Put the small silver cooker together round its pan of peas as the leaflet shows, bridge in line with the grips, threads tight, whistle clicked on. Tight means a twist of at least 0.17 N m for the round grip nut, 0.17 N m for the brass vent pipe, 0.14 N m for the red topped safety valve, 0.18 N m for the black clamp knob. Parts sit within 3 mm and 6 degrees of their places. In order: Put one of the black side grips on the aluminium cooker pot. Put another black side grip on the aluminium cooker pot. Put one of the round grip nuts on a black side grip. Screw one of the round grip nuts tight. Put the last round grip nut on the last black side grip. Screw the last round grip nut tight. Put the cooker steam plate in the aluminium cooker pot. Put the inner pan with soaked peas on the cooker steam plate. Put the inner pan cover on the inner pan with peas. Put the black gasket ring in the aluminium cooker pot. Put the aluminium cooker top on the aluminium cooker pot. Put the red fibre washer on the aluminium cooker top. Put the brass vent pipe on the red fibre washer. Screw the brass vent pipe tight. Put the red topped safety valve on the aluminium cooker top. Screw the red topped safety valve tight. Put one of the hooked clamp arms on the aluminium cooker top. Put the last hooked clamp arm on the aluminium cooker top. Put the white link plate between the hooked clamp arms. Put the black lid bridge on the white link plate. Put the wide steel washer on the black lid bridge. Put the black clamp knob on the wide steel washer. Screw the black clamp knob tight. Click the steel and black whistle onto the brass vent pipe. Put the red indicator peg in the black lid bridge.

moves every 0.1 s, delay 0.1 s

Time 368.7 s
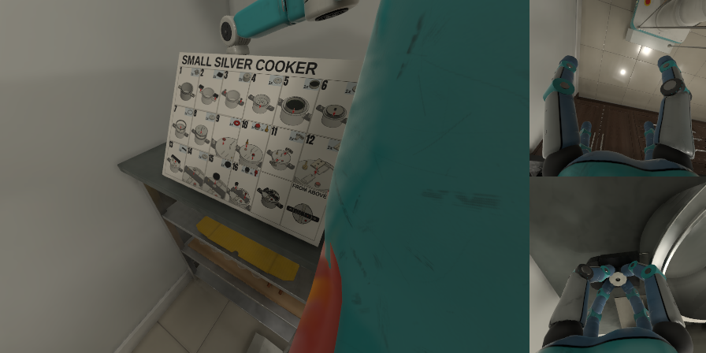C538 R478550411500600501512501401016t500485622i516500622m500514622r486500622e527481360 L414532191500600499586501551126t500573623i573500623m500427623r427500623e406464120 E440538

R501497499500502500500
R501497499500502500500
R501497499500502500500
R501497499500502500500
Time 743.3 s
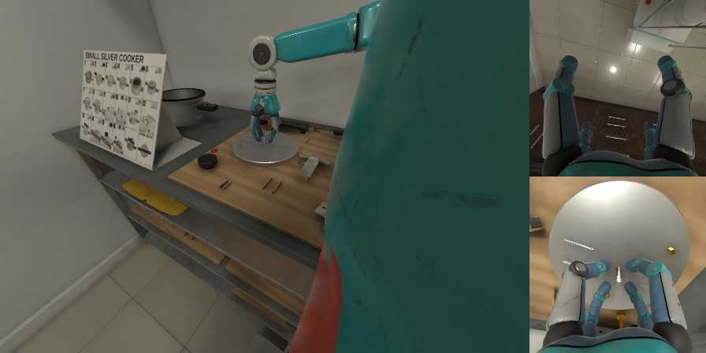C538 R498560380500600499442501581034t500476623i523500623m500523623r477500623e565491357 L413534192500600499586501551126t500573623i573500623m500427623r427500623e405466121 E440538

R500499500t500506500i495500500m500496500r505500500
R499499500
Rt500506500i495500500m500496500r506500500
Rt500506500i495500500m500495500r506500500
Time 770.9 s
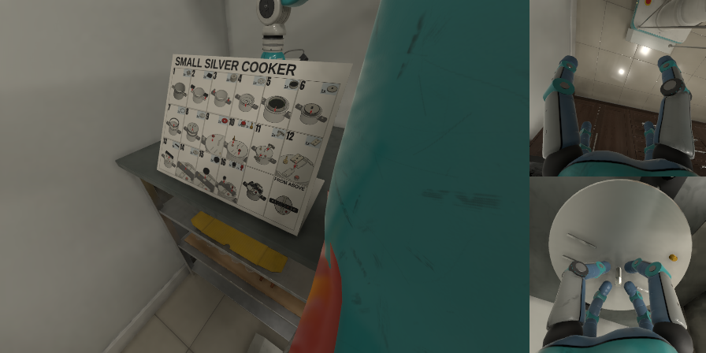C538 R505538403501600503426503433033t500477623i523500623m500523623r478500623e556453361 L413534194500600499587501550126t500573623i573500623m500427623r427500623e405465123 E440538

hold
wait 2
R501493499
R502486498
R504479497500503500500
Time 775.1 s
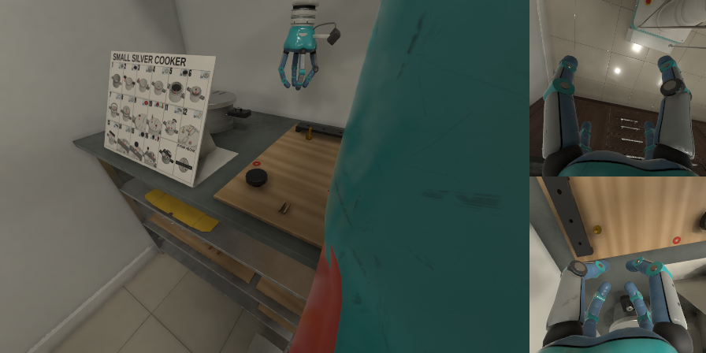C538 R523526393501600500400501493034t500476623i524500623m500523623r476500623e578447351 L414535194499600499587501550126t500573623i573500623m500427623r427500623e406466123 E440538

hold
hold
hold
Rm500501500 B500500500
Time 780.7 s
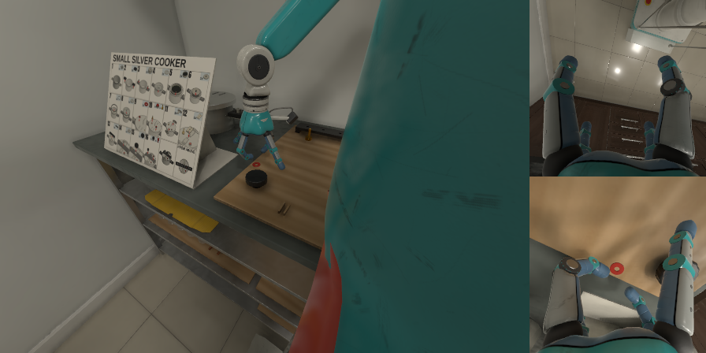C538 R495565357501600500429501430033t500477611i590500614m500523611r406500610e549462363 L414536194500600499587501550126t500573623i573500623m500427623r427500623e406467124 E440538

R499504501
R500504501
R500504501
R500503501
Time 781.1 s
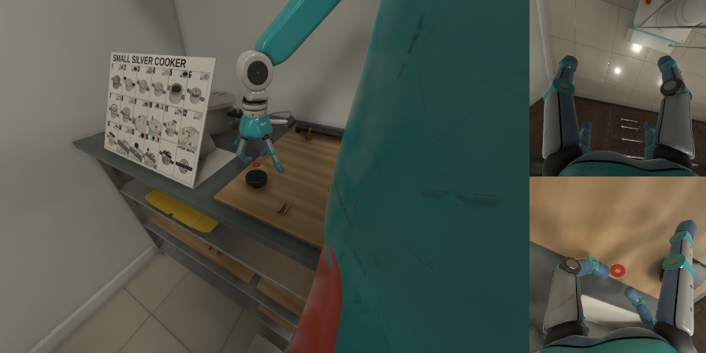C538 R494567357501600500429501430033t500477611i590500614m500523611r406500610e548464363 L414536194500600499587501550126t500573623i573500623m500427623r427500623e406467123 E440538

R500503500
R500503500
R500504501
R500504501
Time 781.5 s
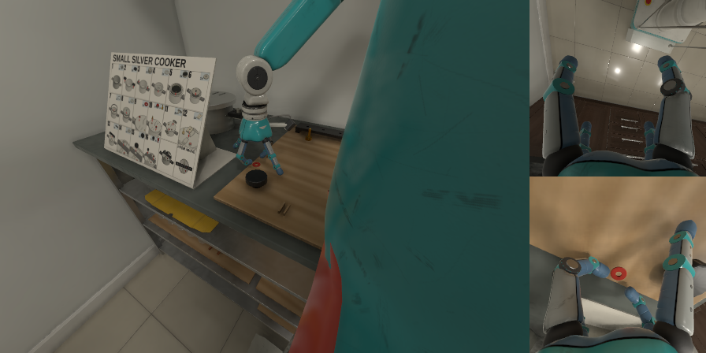C538 R494570357501600500429501430033t500477611i590500614m500523611r406500610e547465363 L414536194500600499587501550126t500573623i573500623m500427623r427500623e406467123 E440538

R501503500
hold
R500499499
hold
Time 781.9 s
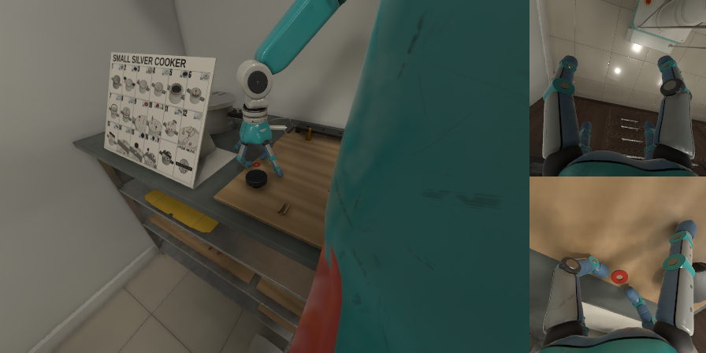C538 R494571357501600500429501430033t500477611i590500614m500523611r406500610e546467363 L414536194500600499587501550126t500573623i573500623m500427623r427500623e406467123 E440538

hold
hold
R501500500
R501502499
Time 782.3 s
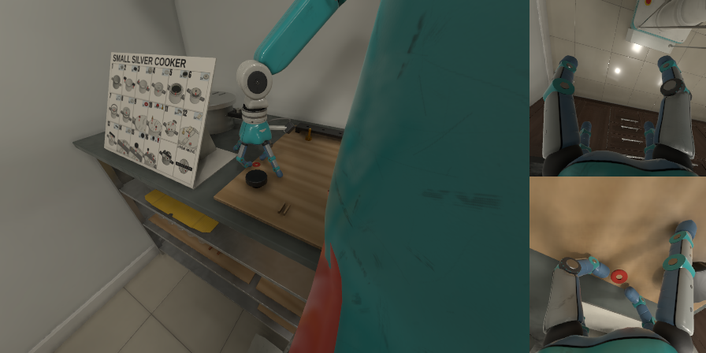C538 R494571357501600500429501430033t500477611i590500614m500523611r406500610e546467363 L414536194500600499587501550126t500573623i573500623m500427623r427500623e406467123 E440538

R500502499
R500501499
R500501499i505500496
Ri505500496
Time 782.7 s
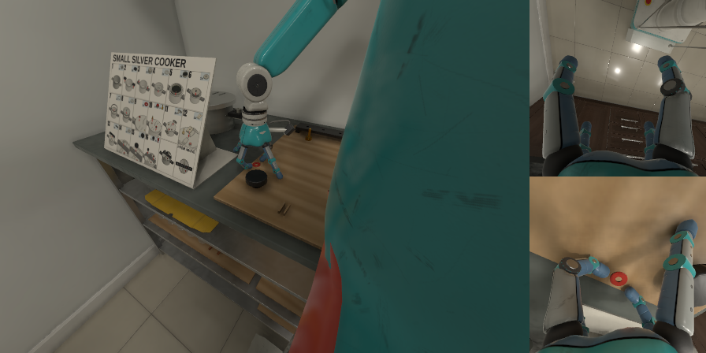C538 R494573357501600500429501429033t500477611i591500613m500523611r406500610e545467363 L414536194500600499587501550126t500573623i573500623m500427623r427500623e406467123 E440538

Ri505500496
R501499500i504500496
hold
hold
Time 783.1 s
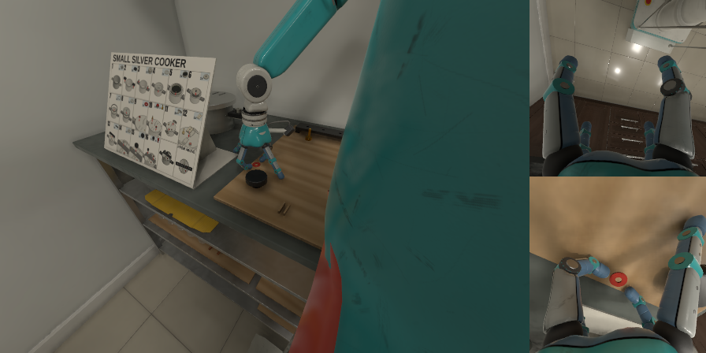C538 R494573357501600500429501429033t500477611i595500609m500523611r406500610e545468363 L414536194500600499587501550126t500573623i573500623m500427623r427500623e406467124 E440538

R501499500
R501500500i503500497
hold
Rt500499501i504500496m500500501
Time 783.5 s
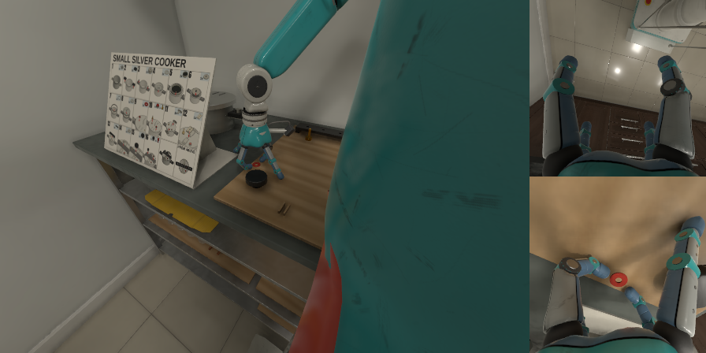C538 R494573357501600500429501430033t500477611i594500610m500523611r406500610e545468363 L414536194500600499587501550126t500573623i573500623m500427623r427500623e406467124 E440538

Ri503500497
hold
Ri503500497
R501499500
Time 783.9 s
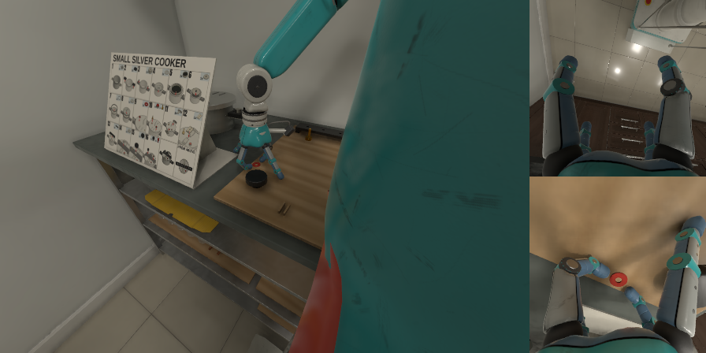C538 R494573357501600500429501429033t500477611i594500610m500523611r406500610e545468364 L414536194500600499587501550126t500573623i573500623m500427623r427500623e406467124 E440538

hold
Rt500499501m500501501
R501500500
hold
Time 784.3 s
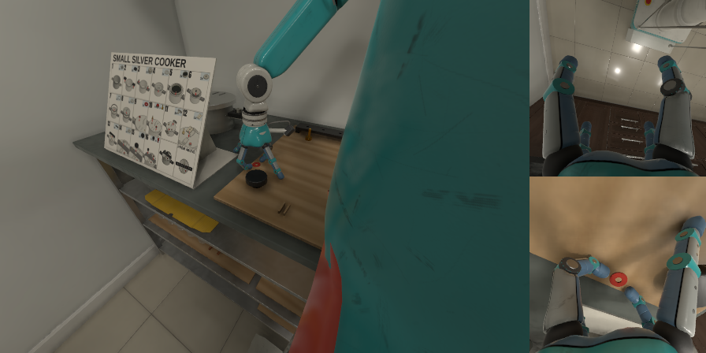C538 R494573357501600500429501429033t500477611i594500610m500523611r406500610e545468363 L414536194500600499587501550126t500573623i573500623m500427623r427500623e406467124 E440538

hold
Rt500504501i502500498m500496501r498500498
Rm500495500
Rt500504500
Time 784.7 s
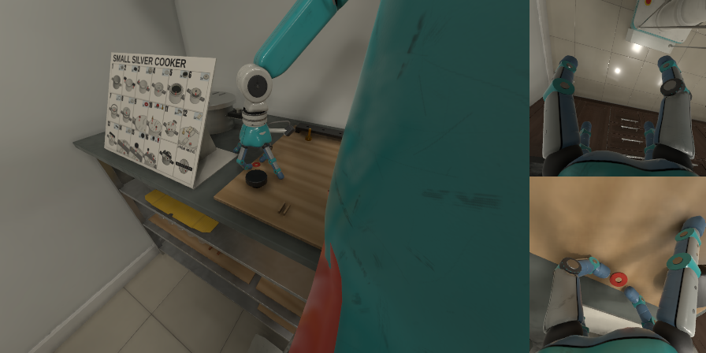C538 R494573357500600500429501430030t500479611i594500610m500522611r406500611e545468364 L414536194500600499587501550126t500573623i573500623m500427623r427500623e406467124 E440538

R501499500t500504500m500495500
R500499499m500495500
Rt500503500m500495500
Rt500504500m500495500
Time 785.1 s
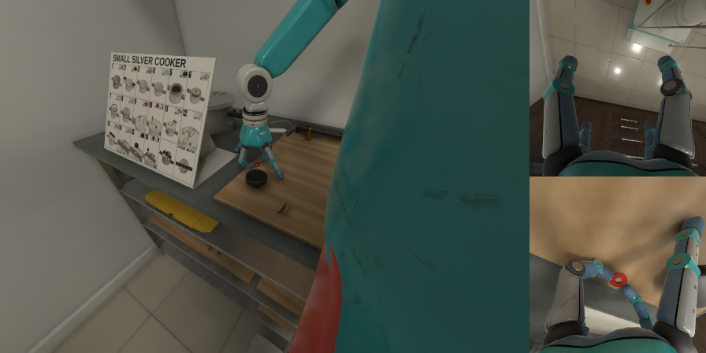C538 R494573357501600500429501430020t500483611i594500610m500516611r406500611e545468363 L414536194500600499587501550126t500573623i573500623m500427623r427500623e406467123 E440538

R501500500t500500499m500499500
R501500500t500502498i501500499m500496497r499500499
Ri498500502m500494496r502500502
R501499500t500504498i496500503r504500503
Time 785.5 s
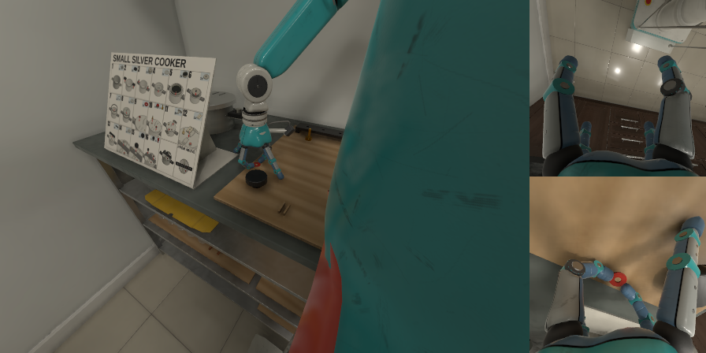C538 R494573357500600500429500430019t500483611i594500611m500515611r407500611e545468363 L414536194500600499587501550126t500573623i573500623m500427623r427500623e406467124 E440538

Ri495500504r504500503
Ri495500504r504500503
Ri495500504r505500503
R500500501500500500500
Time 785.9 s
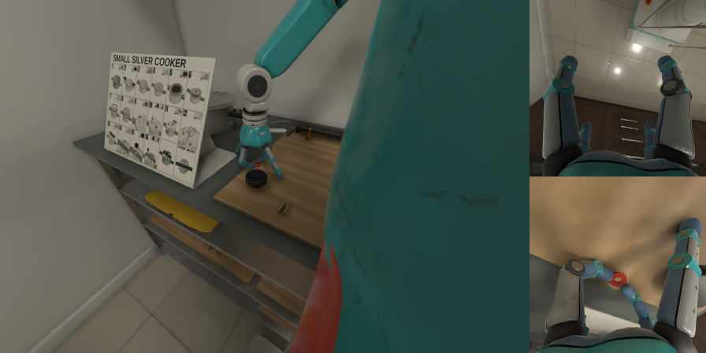C538 R494573357501600500429501430019t500483611i592500612m500515611r411500615e545468363 L414536194500600499587501550126t500573623i573500623m500427623r427500623e406467124 E440538

hold
R500499500i495500504r504500503
Rr505500503
hold
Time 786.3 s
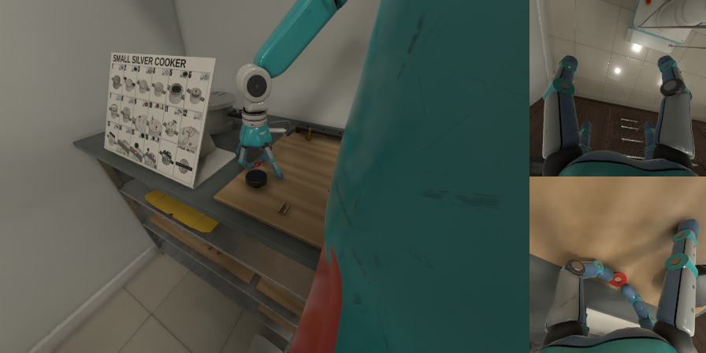C538 R494573357501600500429501430019t500483611i591500613m500515611r416500618e545468364 L414536194500600499587501550126t500573623i573500623m500427623r427500623e406467124 E440538

Rr501500500
Rt500503498r501500500
R500498500500500500500
R500495500
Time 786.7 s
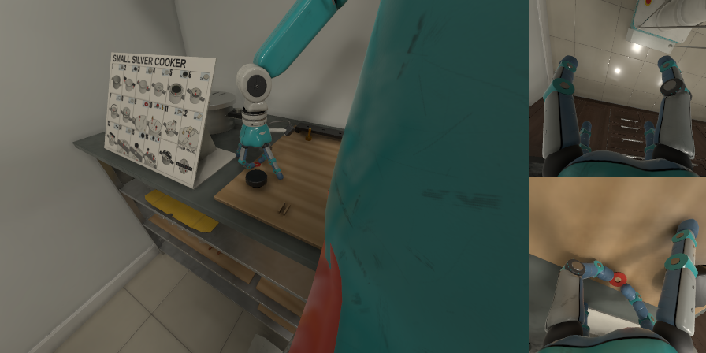C538 R494573357502600499429501430019t500483611i591500613m500515611r420500619e545468363 L414536194500600499587501550126t500573623i573500623m500427623r427500623e406467124 E440538

R500492501501500501500
R500490501
R500489500
R500489500
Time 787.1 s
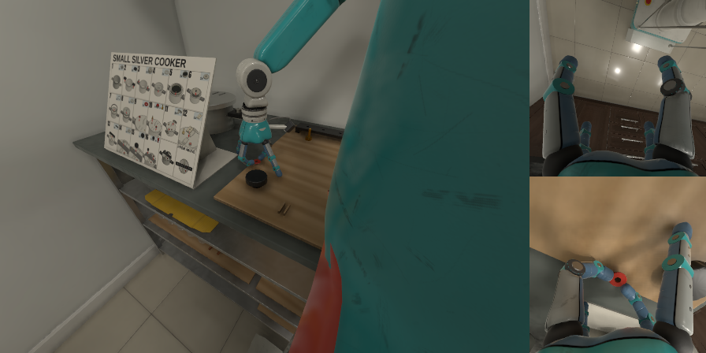C538 R494570357501600500429501430019t500483611i587500616m500515611r420500620e546466363 L414536194500600499587501550126t500573623i573500623m500427623r427500623e406467123 E440538

R501489500
R501489499
R501490499
hold
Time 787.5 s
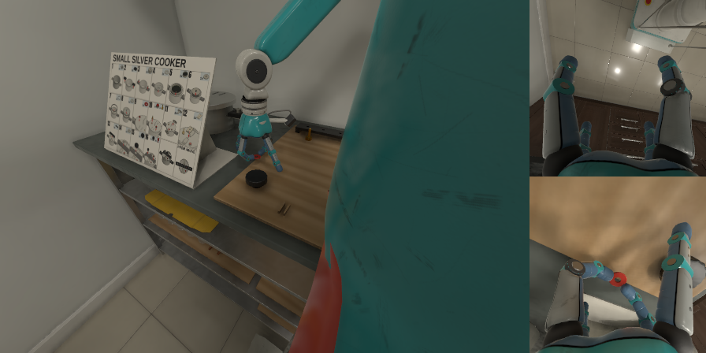C538 R494566357501600500429501430019t500483611i587500616m500515611r420500620e548464363 L414536194500600499587501550126t500573623i573500623m500427623r427500623e406467123 E440538

hold
hold
hold
R506493505500502500500e510499498
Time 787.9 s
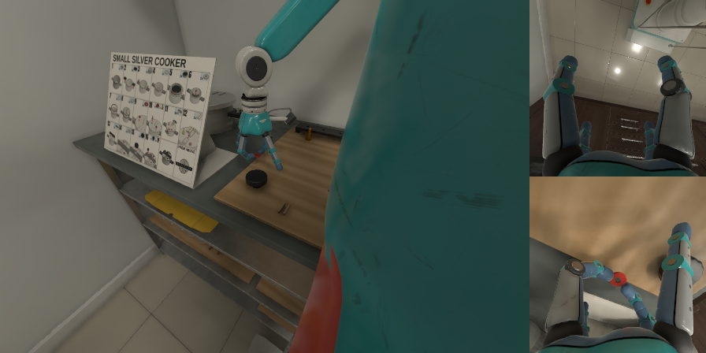C538 R494565357501600500429501430019t500483611i587500616m500515611r420500620e548463363 L414536194500600499587501550126t500573623i573500623m500427623r427500623e406467123 E440538

R513487512500504500500
R520480518500506500500
R523474523500508500500 L500497500
R525472524500509500500
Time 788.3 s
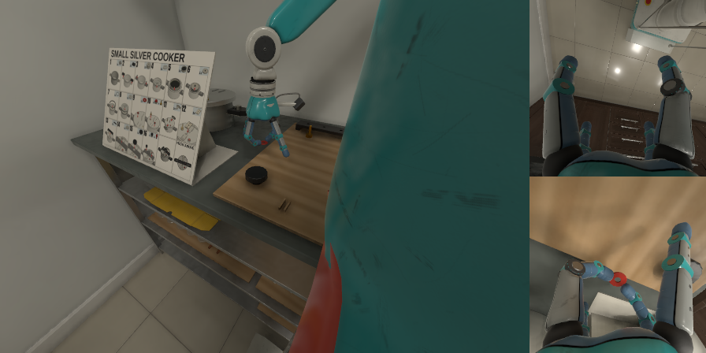C537 R498554364501600500424501435019t500483611i587500616m500515611r420500620e554456363 L413530195499600499587501550126t500573623i573500623m500427623r427500623e405463124 E440538

R524471526500510500500
R520470528500511500500
R517471530500512499500
R515471532500513499500
